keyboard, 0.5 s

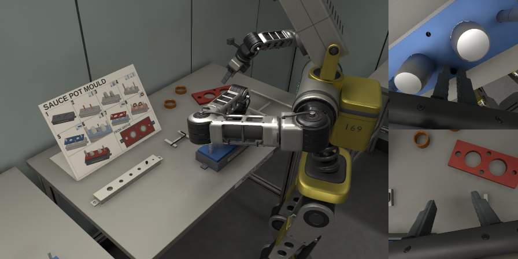R 150 760 1392, -40 88 25, 54 0 84, 60. L 159 876 1102, 0 100 0, 100 0 6, 13. Base. Camera 944, 0 60 80, 100 -1 0

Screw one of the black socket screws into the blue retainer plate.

L> f1 q64
